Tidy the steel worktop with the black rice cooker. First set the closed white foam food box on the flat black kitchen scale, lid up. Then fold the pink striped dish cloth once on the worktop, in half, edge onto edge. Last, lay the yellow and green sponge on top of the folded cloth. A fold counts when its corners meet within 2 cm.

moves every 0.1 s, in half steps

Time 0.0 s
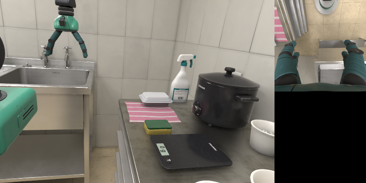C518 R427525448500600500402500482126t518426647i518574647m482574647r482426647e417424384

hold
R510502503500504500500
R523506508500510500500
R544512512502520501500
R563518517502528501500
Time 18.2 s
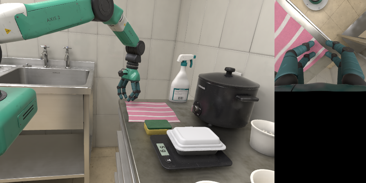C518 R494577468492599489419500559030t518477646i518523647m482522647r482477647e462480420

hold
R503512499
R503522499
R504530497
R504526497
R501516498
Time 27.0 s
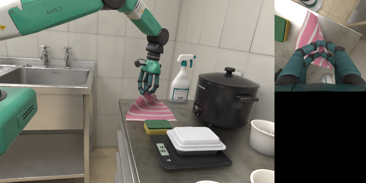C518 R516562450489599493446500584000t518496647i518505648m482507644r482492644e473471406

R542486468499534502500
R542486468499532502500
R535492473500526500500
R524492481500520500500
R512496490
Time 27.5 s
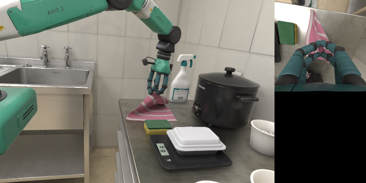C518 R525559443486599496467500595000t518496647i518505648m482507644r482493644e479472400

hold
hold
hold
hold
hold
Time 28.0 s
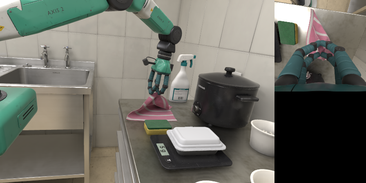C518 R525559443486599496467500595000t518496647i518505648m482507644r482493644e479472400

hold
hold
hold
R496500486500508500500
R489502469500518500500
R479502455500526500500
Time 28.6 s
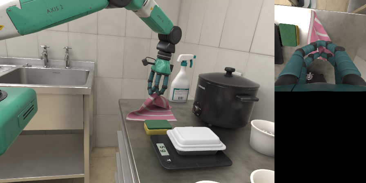C518 R524559441486599496473500596000t518496647i518505648m482507644r482493644e478469398

R470504450500534500500
R460506456500536500500
R455506465498536499500
R458506478498530499500
R466504487500522500500
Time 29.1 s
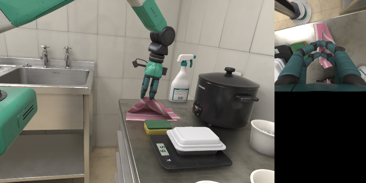C518 R514561431486599500502500600000t518496647i518505648m482507644r482493644e474456392

R480502494
R494500499500504500500
hold
hold
hold
hold
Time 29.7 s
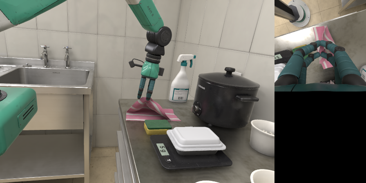C518 R512561430487599501507500600000t518496647i518505648m482507644r482493644e472454392

R491506509500504500500
R482514522500510500500
R467526537500516500500
R461536545500520500500
R460546538500524500500
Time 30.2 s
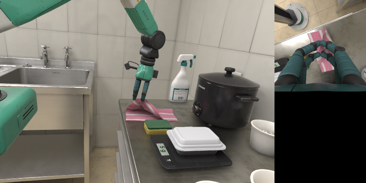C518 R506566437487599502517500599000t518496647i518505648m482507644r482493644e470456396

R462552525500524500500
R470554509502522501500
R479554498502520501500
R488546489500516500500
R492534489500510500500
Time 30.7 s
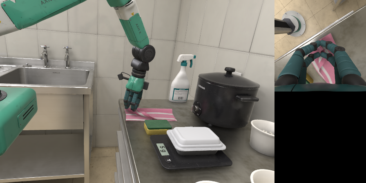C518 R499579439487599505535500594000t518496647i518505648m482507644r482493644e471461401

R495518493500506500500
hold
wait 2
Rt500526483i500461471m500469480r500531480
Rt500510492i500480486m500484492r500515492
Rt500492499i500504497m500504501r500496501
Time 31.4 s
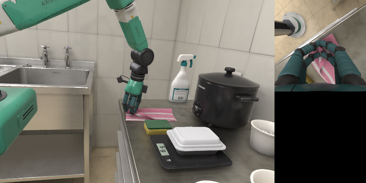C518 R499582438487599505538500593000t518494646i518505646m482507644r482492644e471462401

Rt500486500i500514499m500512502r500489502
Ri500514501m500513502r500487503
Rr500491502
Rm500503501r500497501
hold
R500494500
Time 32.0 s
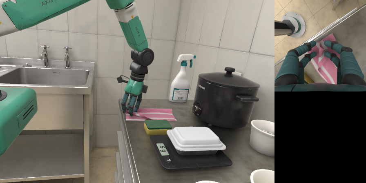C518 R499582438487599505538500593021t518481646i518519646m482520647r482481647e471462401

R500480500
R502464501500498500500
R503452506500494500500
R506452510500490500500
R508462511500490500500
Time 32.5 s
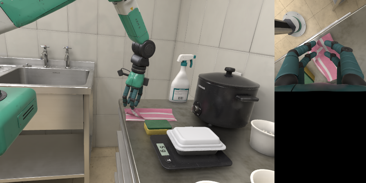C518 R499573439487599505534500594021t518481646i518519646m482519647r482481647e469457399

R505478507500492500500
hold
hold
R500500500
hold
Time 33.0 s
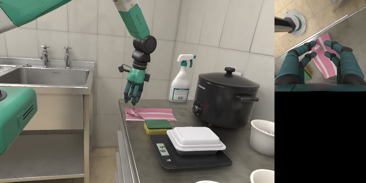C518 R500570440487599504531500595021t518481646i518519646m482519647r482481647e468456399

hold
hold
hold
hold
hold
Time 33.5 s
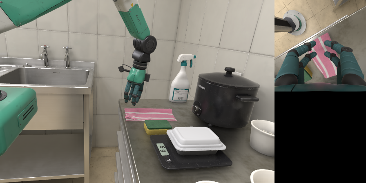C518 R500570440487599504531500595021t518481646i518519646m482519647r482481647e468456399

hold
R500498500
R505486496500498500500
R511474488501494498500t500494500i500506500m500505500r500494500
R528470468500486496500t500482500i500518500m500517500r500482500
R545474449498478495500t500475500i500525500m500525500r500475500
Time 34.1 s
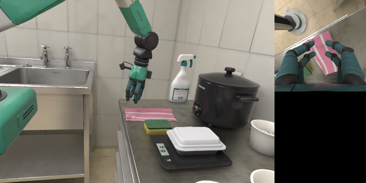C518 R502566437488599504526499597035t518474647i518525647m482525647r482474647e468454396

R560482434497472492500
R566488426497468492500
R565492424498466490500
R565492424498466490500
R561492428500468491500
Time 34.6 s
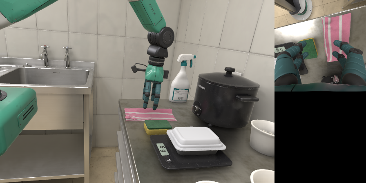C518 R519562418495600500498500600073t518455646i518545647m482545647r482455647e474451386

R553492438500472491500
R539494455499480493500
R527496471500486496500
R515498485
R506500494
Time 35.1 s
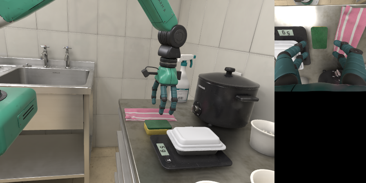C518 R528561408500600501481499598073t518455646i518545647m482545647r482455647e477451379

hold
hold
R496516500
R494532499
R490552497
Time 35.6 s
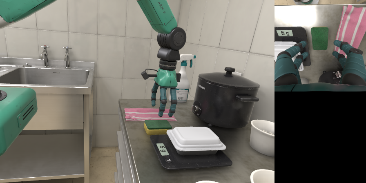C518 R528564407500600500481500598073t518455646i518545647m482545647r482455647e478452380

R489562499500502500500
R490562497
R494552499
R498542499
R500532500
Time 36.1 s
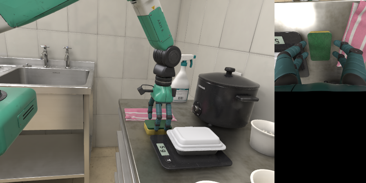C518 R526578407500600500482500598073t518455646i518545647m482545647r482455647e482459382

R500518500
hold
R500500500
Rt500506500i500494500m500495500r500506500
Rt500502500i500498500m500498500r500502500
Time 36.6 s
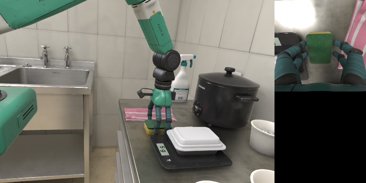C518 R526580407500600500482500598071t518456646i518544647m482544647r482456647e483460383

Rt500506500i500492500m500492500r500508500
Rt500505500i500495500m500495500r500505500
Rt500505500i500495500m500495500r500505500
Rt500505500i500495500m500495500r500505500
Rt500503499i500495499m500495499r500505499
Rt500507499i500489498m500489498r500511498
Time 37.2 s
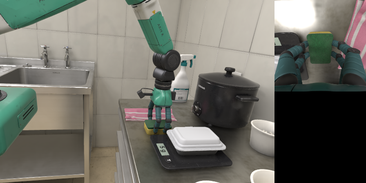C518 R526580407500600500482500598057t518463646i518537647m482537647r482463647e483460383

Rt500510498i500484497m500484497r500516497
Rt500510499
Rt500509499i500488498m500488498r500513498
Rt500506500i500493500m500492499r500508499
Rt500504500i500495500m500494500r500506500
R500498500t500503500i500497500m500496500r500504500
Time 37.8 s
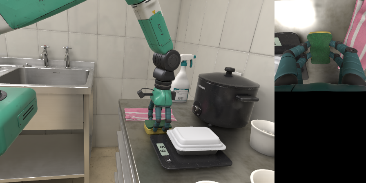C518 R526580407500600500482500598043t518470646i518529646m482529646r482470646e483460383

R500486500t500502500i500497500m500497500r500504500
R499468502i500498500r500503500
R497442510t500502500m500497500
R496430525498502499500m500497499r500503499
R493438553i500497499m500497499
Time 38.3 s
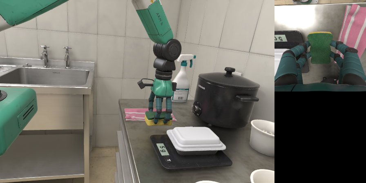C518 R526570409500600500483500599047t518468647i518531647m482532647r482468647e479454382

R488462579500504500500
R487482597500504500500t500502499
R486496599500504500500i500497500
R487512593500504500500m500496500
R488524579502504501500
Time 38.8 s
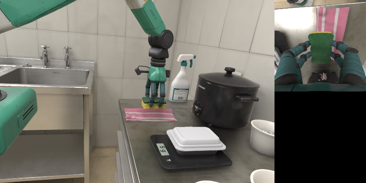C518 R522565432500600499486501599049t518468647i518533647m482533647r482467647e474459394

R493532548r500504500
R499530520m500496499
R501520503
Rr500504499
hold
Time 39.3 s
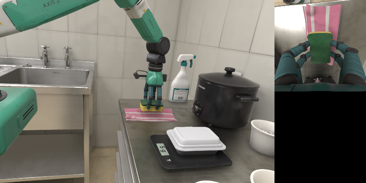C518 R522571438500600500487500599050t518467647i518533647m482533647r482467647e475464398

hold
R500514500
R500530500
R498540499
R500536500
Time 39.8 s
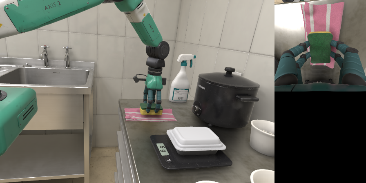C518 R522576438500600500487500599050t518467647i518533647m482533647r482467647e476467399

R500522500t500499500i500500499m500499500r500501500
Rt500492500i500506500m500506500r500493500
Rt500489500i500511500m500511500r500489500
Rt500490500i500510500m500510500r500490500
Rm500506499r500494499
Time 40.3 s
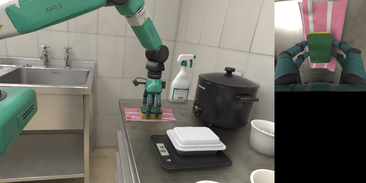C518 R522579438500600500487500599070t518456647i518543647m482543647r482457647e477469400

Rt500498500i500502500
hold
hold
hold
R500482500
R498462499t500494500i500506500m500506501r500494501
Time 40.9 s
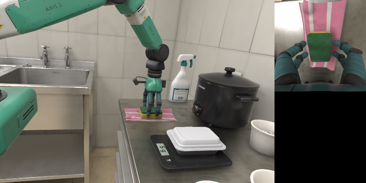C518 R522578438500600500487500599074t518454647i518545647m482545646r482455646e477468400

R494434494t500488500i500513500m500513501r500487501
R484418487t500489500m500512500r500489500
R470410475i500507499m500507499
R458414464
R452422459
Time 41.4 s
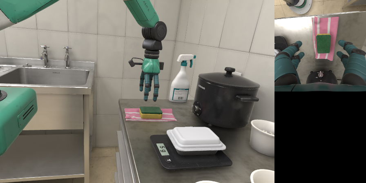C518 R515556433500600501487499599099t518442647i518558647m482558646r482442647e469452393

R450432458
R461450466
R474466477
R488484489
hold
